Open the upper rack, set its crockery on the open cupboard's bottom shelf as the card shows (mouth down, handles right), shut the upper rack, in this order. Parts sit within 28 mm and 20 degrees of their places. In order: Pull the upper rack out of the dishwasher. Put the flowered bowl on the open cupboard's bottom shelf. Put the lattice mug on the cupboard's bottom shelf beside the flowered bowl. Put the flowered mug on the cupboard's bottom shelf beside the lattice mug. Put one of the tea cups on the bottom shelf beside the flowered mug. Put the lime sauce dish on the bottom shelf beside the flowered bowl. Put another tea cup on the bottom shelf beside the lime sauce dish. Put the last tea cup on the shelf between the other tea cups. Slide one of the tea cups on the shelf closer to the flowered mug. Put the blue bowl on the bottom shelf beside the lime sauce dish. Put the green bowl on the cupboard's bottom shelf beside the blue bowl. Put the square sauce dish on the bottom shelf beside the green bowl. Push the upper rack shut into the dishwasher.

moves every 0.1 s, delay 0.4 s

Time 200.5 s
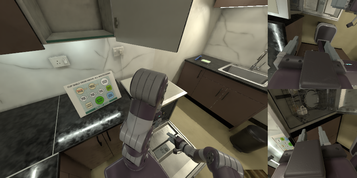C541 R577711333457550575525587456043e589617267 L533650336500600500550500413094e510541296 E560540

B501503500
B503511500
B506523500
B509535500
B512545500
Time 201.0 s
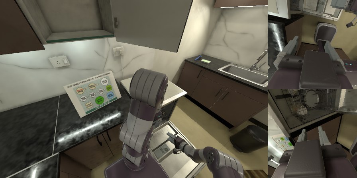C541 R577711333457550575525587456043e589617267 L533650336500600500550500413094e510540296 E560540

B514552500
B514556500
B515560500
B516560500
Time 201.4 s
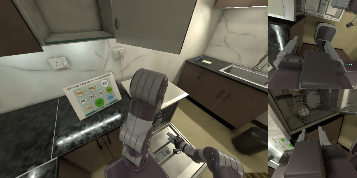C541 R577710334457550575525587457043e588617268 L533650336500600500550500413094e510541298 E560540

B515557501
B513552501
B512545500
B509535500
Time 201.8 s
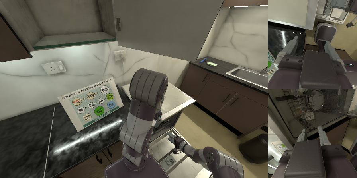C541 R577711333457550575525587457043e589617267 L533650336500600500550500413094e510540296 E560540

B506523500
B503511500
hold
hold
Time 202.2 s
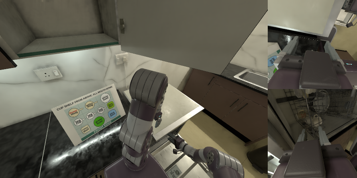C541 R577711332457550575525586456043e589617266 L533650335500600500550500413094e510540295 E560540

hold
hold
hold
hold
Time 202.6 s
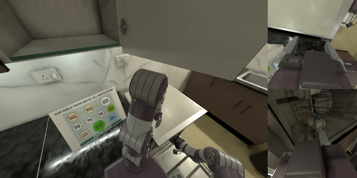C541 R577711332457550575525587457043e589617266 L533650335500600500550500413094e510540295 E560540

hold
hold
hold
R496504504
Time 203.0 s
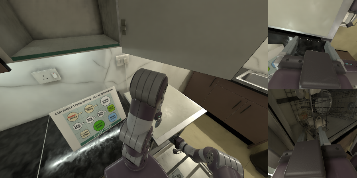C541 R577711333457550575525586456043e589617266 L533650336500600500550500413094e510540296 E560540

R492509510
R489513514500501500500
R488515516
R487516517
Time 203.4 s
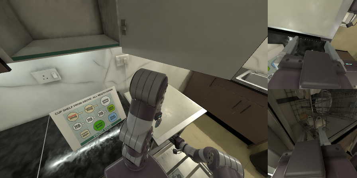C541 R577711333457550575525587457043e589617267 L533650336500600500550500413094e510540296 E560540

R487516517
R488513514
R491510511501502500500
R495505506
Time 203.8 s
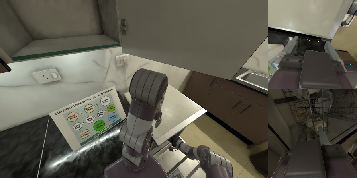C541 R573716339457550575525586456043e584624269 L533650336500600500550500413094e510540296 E560540

hold
R500499498500500499500
hold
R500500499500500500460
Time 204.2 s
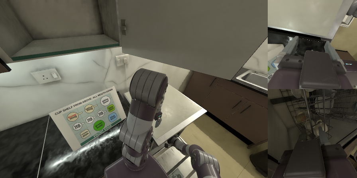C541 R568723346457550576524587456043e579633271 L533650336500600500550500413094e510540296 E560540

R499500499500500500460
R499499499500500500469
hold
hold
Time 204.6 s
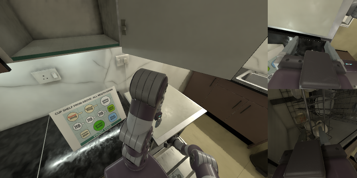C541 R567723347458550576524587456043e579633271 L533650336500600500550500413094e510540296 E560540

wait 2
R502499494
R506499487
R511499479
R514499474
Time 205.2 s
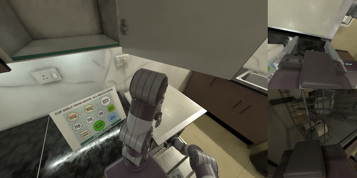C541 R567723347458550576524587456005e579633271 L533650336500600500550500413094e510540296 E560540

R516499470
R518499466
R520499464
R520499463499499500500
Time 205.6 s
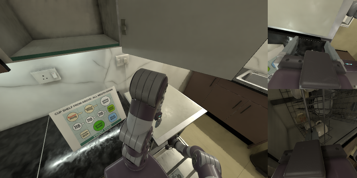C541 R570723341458550576524587456005e581632269 L533650335500600500550500413094e510540295 E560540

R520499464
R520499464
R521498463
R521498463
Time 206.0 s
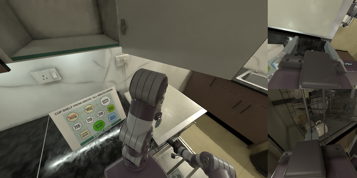C541 R578723327459550576524587456005e590628264 L533650335500600500550500413094e510540295 E560540

R521498464
R522498464
R522498464
R522498464
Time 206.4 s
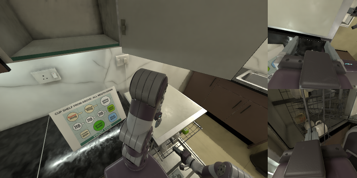C541 R587723311458551575524586456005e601626255 L533650335500600500550500413094e510540296 E560540

R522498463
R522497464
R522497464501501499500
R522497464
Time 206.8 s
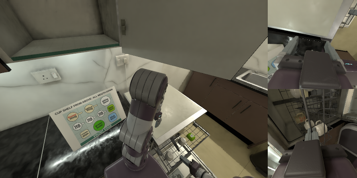C541 R595723295457551575524586456005e610625244 L533650336500600500550500413094e510540296 E560540

R522498464502502500500
R522498464
R521499466
R519499469501501499500
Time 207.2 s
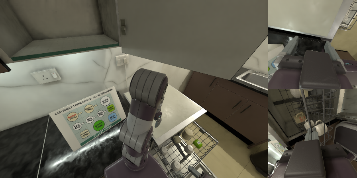C541 R604723279457550575524586456005e618625230 L533650336500600500550500413094e510540296 E560540

R516499474501501499500
R513499478501500499500
R509500485
R505500493500500499500
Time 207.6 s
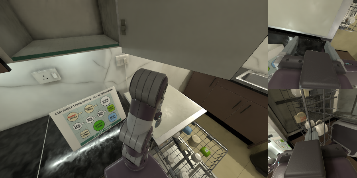C541 R613723263456549575523587457005e623627216 L533650336500600500550500413094e510540296 E560540

hold
hold
R500499500500500500500
hold
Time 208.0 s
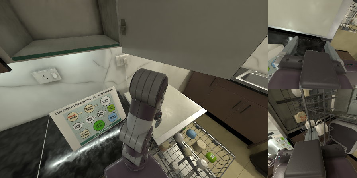C541 R618723254455548576523588458005e625629208 L533650336500600500550500413094e510541296 E560540

hold
hold
R500499500500500500537
hold
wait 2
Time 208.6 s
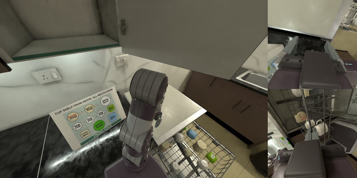C541 R618723254455548576523588458005e625629208 L533650336500600500550500413094e510541297 E560540

hold
hold
R499499499
R503497494500500499500
R507493488
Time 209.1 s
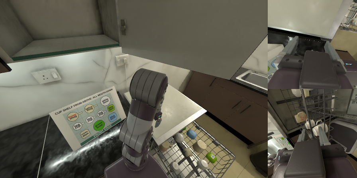C541 R618723254455548576523588458042e625629208 L533650336500600500550500413094e510541296 E560540

R510487482
R511483477
R510477472499500499500
R507471467497500498500
R503464463496500498500
